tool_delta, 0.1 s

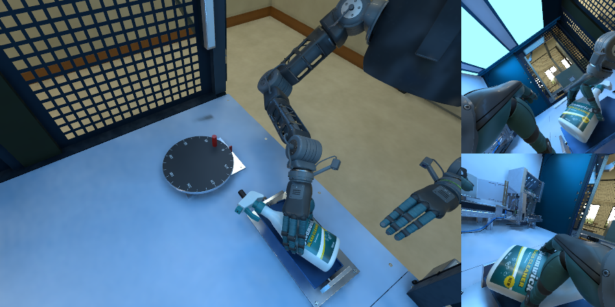R 194 645 258, 19 86 -48, -49 -34 -80, 96, tips 15 -11 123, 20 104 125, 3 102 126, -13 101 122. L 369 551 245, -62 71 -35, 61 71 35, 96, tips 15 12 123, 21 -106 124, 4 -106 125, -13 -107 122. Base. Camera 1610, 0 77 64, 100 0 0

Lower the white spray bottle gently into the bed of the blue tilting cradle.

R498500502500499500488t501538504i499484504m502486500r502496501 L500499500t500500500
